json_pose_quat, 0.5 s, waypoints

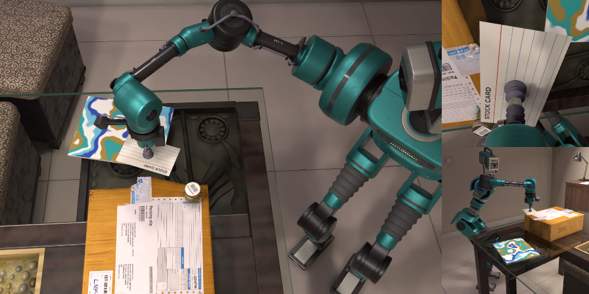R 481 -435 182, 0 1 -100, -70 -72 -1, 0. Camera 846 44 1158, -43 -32 -85, -65 76 4
{"arm": {"position": [0.481, -0.435, 0.182], "rotation": [0.003, -0.927, 0.375, 0.000], "gripper": 0.000}}

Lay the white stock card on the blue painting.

{"arm": {"position": [0.419, -0.593, 0.101], "rotation": [-0.002, -0.850, 0.526, -0.002]}}
